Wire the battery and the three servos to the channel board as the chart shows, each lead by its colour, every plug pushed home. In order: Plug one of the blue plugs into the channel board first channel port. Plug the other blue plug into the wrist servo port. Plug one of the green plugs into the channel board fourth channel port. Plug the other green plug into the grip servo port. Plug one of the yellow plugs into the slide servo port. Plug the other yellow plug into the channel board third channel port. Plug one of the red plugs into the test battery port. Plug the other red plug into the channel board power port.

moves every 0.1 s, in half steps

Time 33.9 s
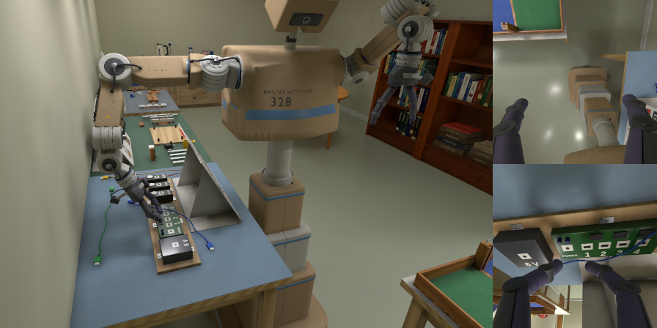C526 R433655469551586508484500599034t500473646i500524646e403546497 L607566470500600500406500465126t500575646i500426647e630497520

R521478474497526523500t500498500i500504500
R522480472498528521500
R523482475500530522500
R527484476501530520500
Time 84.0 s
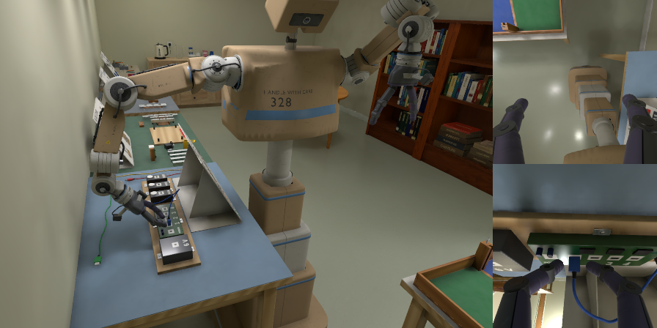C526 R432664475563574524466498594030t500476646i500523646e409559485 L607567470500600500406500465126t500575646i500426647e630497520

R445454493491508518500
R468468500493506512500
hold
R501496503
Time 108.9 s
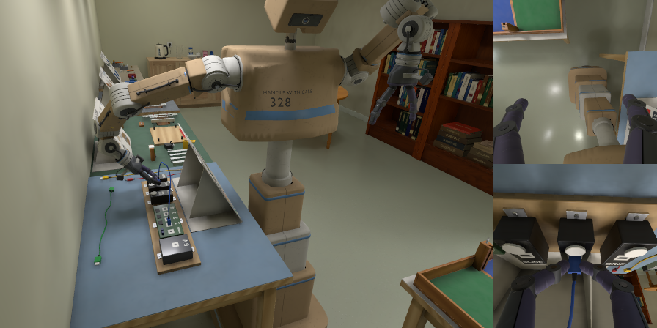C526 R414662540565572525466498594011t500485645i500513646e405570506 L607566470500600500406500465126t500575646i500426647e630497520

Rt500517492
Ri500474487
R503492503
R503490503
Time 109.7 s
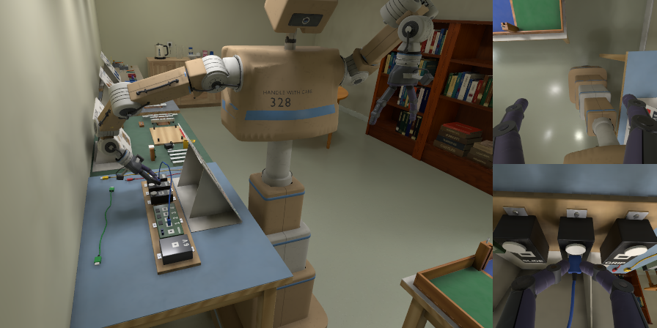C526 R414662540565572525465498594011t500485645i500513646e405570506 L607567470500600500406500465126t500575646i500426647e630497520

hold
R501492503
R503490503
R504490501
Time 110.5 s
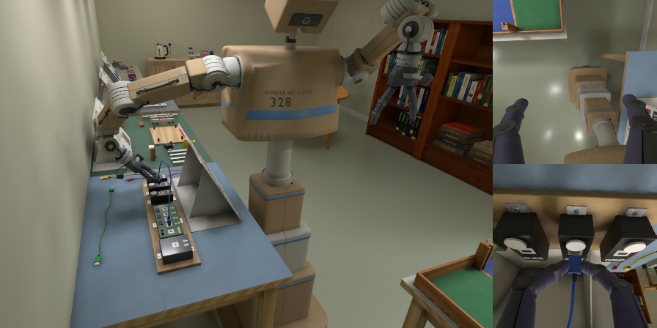C526 R414661540565571525465498594011t500485645i500513646e405569505 L607567470500600500406500465126t500575646i500426647e630497520

Rt500514494i500478490
Rt500508497i500486495
R501494503t500507498i500488496
R502488501
R502484501t500508497
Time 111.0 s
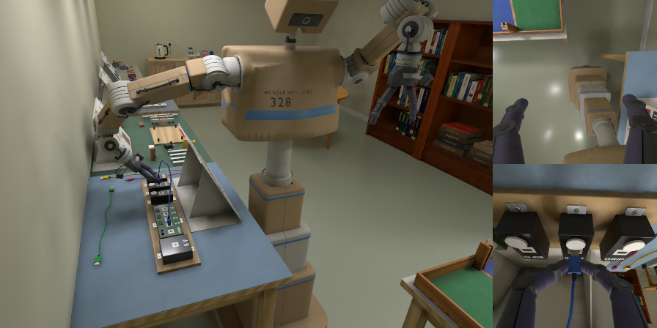C526 R414660539565571525465498594012t500484646i500514646e405568505 L607567470500600500406500465126t500575646i500426647e630497520

R502486501
hold
hold
R503500503
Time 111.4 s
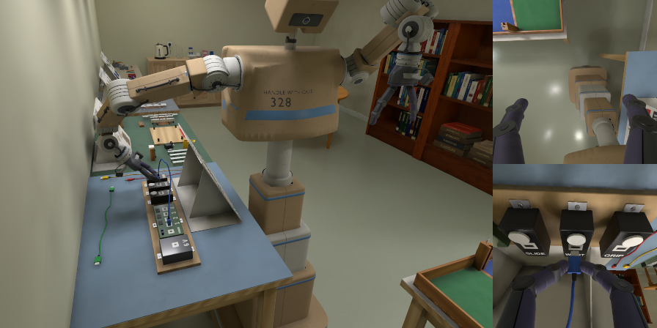C526 R414658539565572525465498594012t500484646i500514646e404567504 L607567470500600500406500465126t500575646i500426647e630497520

R504504501
R502506501
R502506501
R501502503
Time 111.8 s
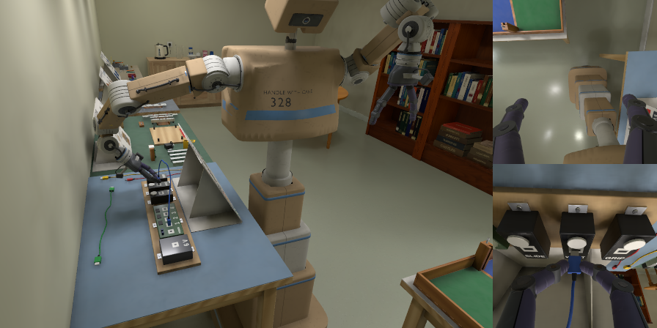C526 R414660539565571525466498594012t500484646i500514646e404568505 L607567470500600500406500465126t500575646i500426647e630497520

hold
hold
R500498504
R500498506
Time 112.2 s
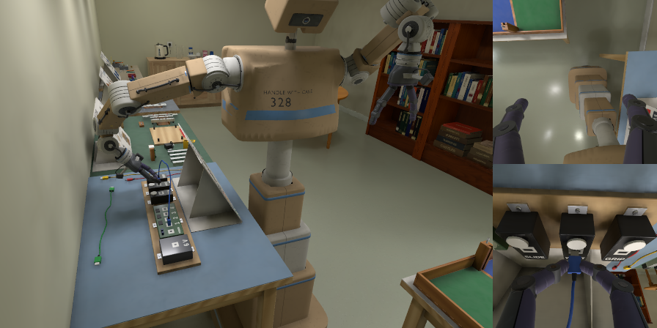C526 R414660539565571525465498594012t500484646i500514646e405568505 L607567470500600500406500465126t500575646i500426647e630497520

hold
hold
hold
hold
R502498501
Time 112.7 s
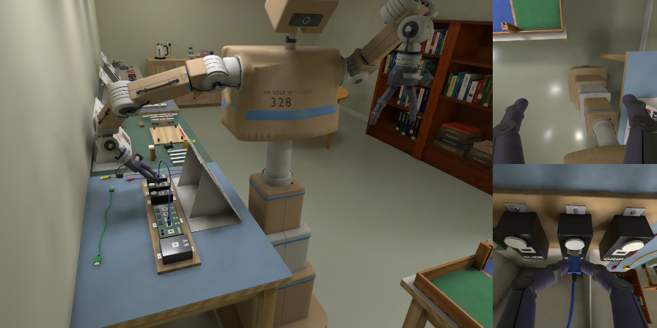C526 R414660540565571525465498594012t500484646i500514646e405569506 L607567470500600500406500465126t500575646i500426647e630497520

R502500501
R502504501
R504504501
R503506503t500509496i500487494
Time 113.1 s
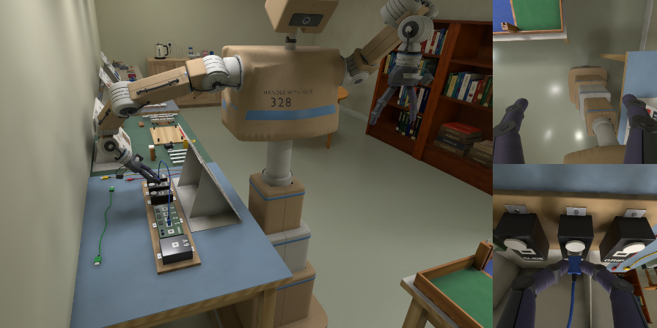C526 R414661540565571525465498594012t500485646i500514646e405569506 L607567470500600500406500465126t500575646i500426647e630497520

R503506503t500511495i500484493
R503508503t500512495i500481492
R502510501t500514494i500480491
R501510503t500516493i500477489
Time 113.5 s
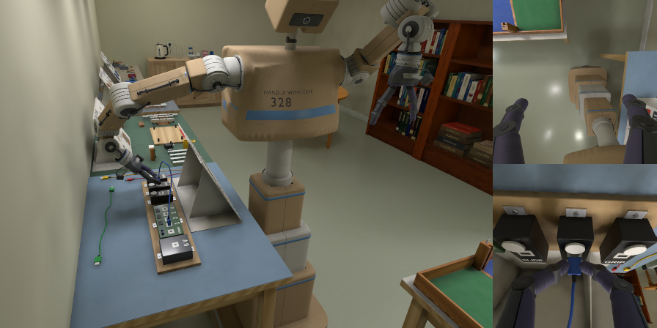C526 R414662540565571526465498594012t500485645i500513646e405570507 L607567470500600500406500465126t500575646i500426647e630497520

R501510503t500518492i500475487
R501510503
Ri500475488
hold
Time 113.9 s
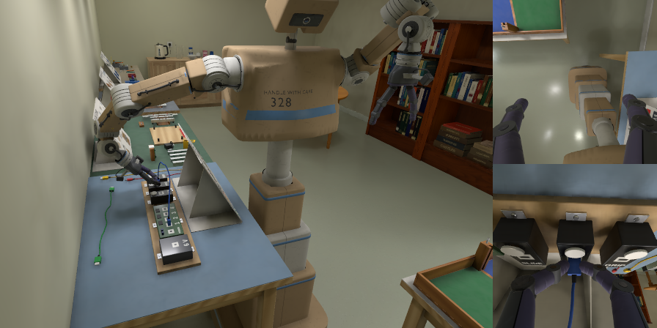C526 R414663540565571525465498594011t500485645i500513645e405571508 L607567470500600500406500465126t500575646i500426647e630497520

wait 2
Rt500523489i500468482
Rt500524488i500467481
R504506501
hold
R504508501
R504510501
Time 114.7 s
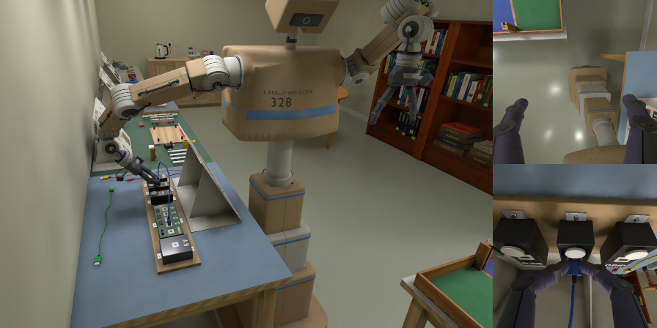C526 R414663540565571526465498594011t500486645i500513645e405571508 L607567470500600500406500465126t500575646i500426647e629497520

hold
hold
R504504501
R504500501
R503498503
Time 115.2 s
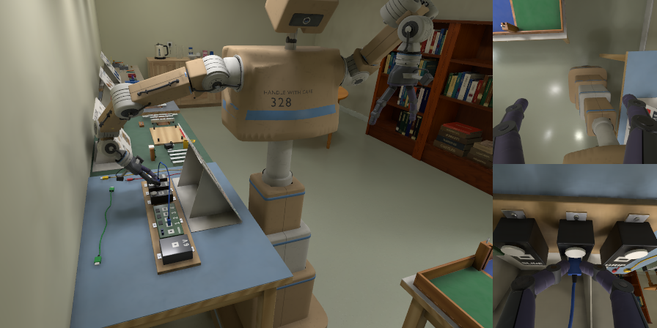C526 R414663540565571526465498594011t500486645i500513645e405571507 L607567470500600500406500465126t500575646i500426647e629497520

R503496503
R503494503
R503492503t500522489i500469483
Rt500516493i500477489
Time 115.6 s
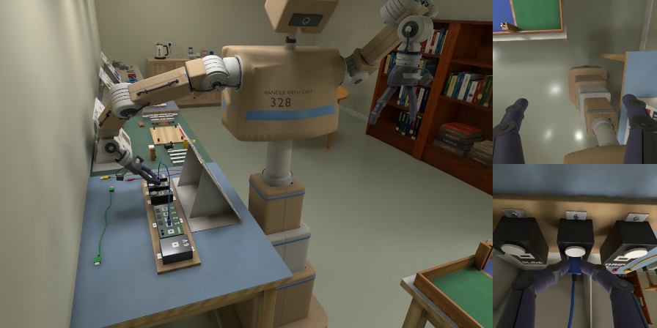C526 R414663540565572525465498594011t500485645i500513646e405570507 L607566470500600500406500465126t500575646i500426647e630497520

hold
Rt500518492i500473487
Rt500521490i500470484
R501494503t500525487i500466479
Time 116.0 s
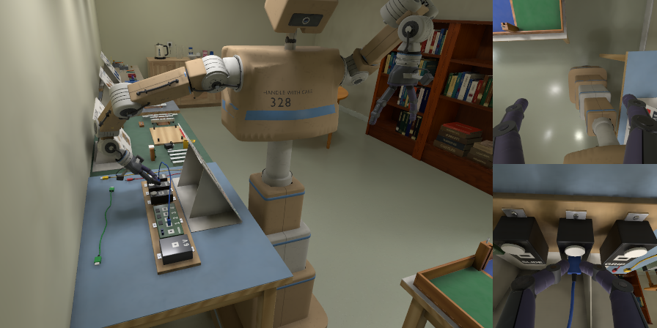C526 R414663540565572525465498594011t500485645i500513646e405570507 L607566470500600500406500465126t500575646i500426647e630497520

R501492503
R501490503
hold
hold
hold
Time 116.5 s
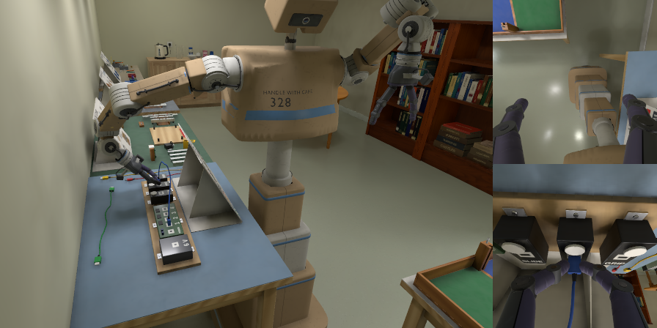C526 R414662540565572525466498594011t500485645i500513646e405570507 L607567470500600500406500465126t500575646i500426647e630497520

R499488502t500522489i500468482
R499484502t500521490i500470484
R502480501t500520490i500471484
R502482501t500520491i500473485
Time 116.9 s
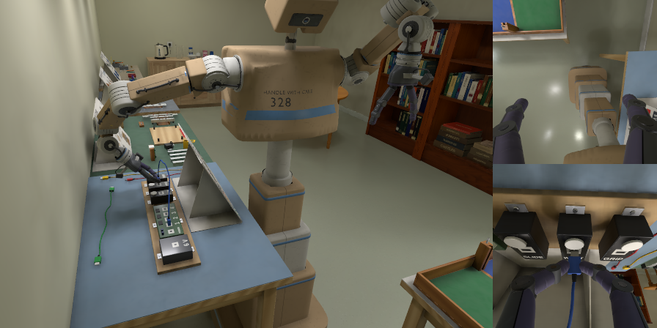C526 R414660540565572525465498594011t500485645i500513646e404568506 L607567470500600500406500465126t500575646i500426647e630497520

R502488501t500517493i500476488
R501492503t500511496i500485494
R504498501t500508497i500488495
R504502501i500489496
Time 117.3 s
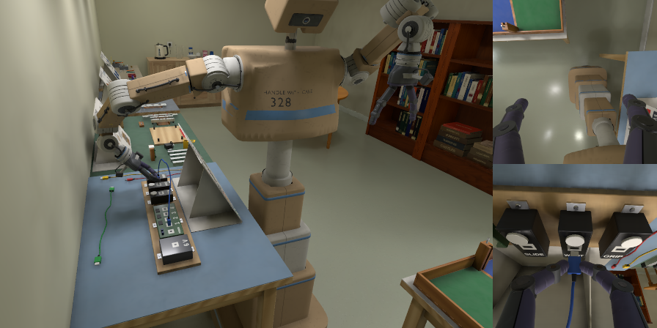C526 R414659540565571525465498594012t500484646i500513646e404567505 L607567470500600500406500465126t500575646i500426647e630497520

R504504501
R501504503
hold
hold
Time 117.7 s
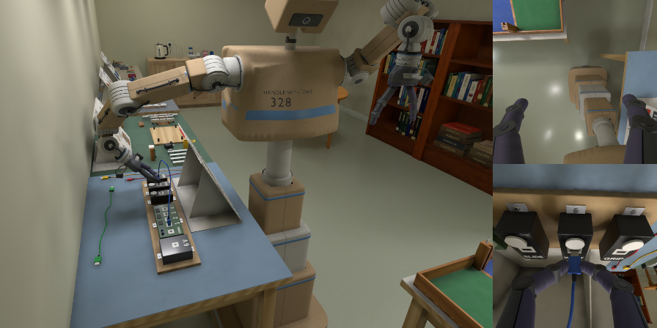C526 R414660540565571525465498594012t500484646i500514646e404568505 L607567470500600500406500465126t500575646i500426647e630497520

hold
R504500501
R504502501
R503502503
R501502503
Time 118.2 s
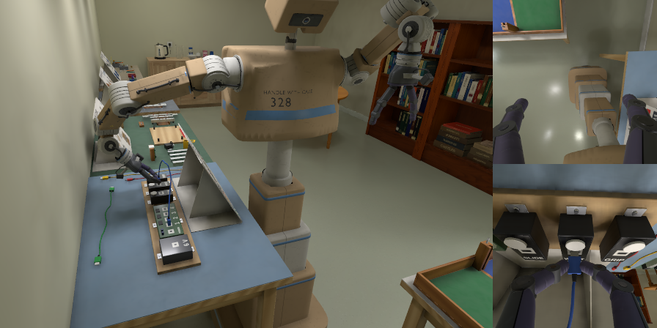C526 R414661540565571525465498594012t500485646i500514646e405569506 L607567470500600500406500465126t500575646i500426647e630497520

R501504503
R502508501t500509496i500487494
R502508501t500511496i500484493
R502510501t500513495i500481492
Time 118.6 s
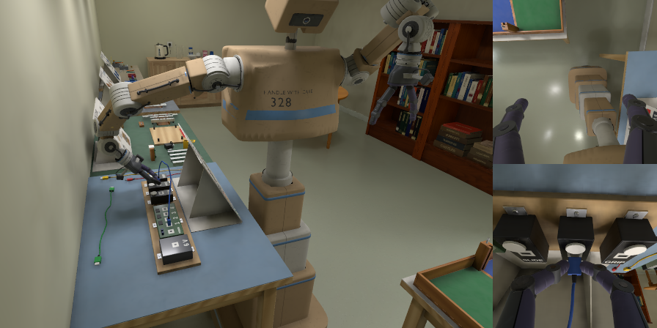C526 R414662540565571525465498594012t500485645i500513646e405570507 L607567470500600500406500465126t500575646i500426647e630497520

R502510501t500514494i500479490
R502510501t500516493i500477489
R502510501t500518492i500474487
R504510501
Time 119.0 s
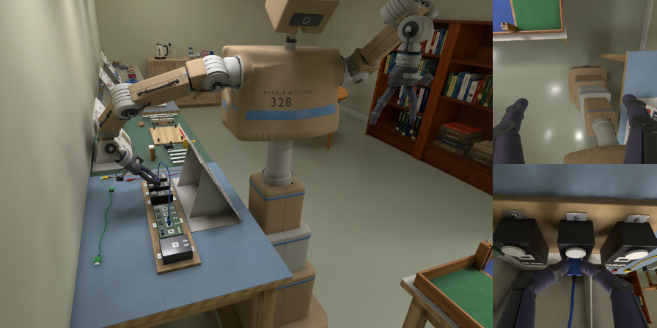C526 R414663539565571526465498594011t500485645i500513646e405571508 L607567470500600500406500465126t500575646i500426647e630497520

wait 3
R502504501
R501500503
R501498503
R501496503
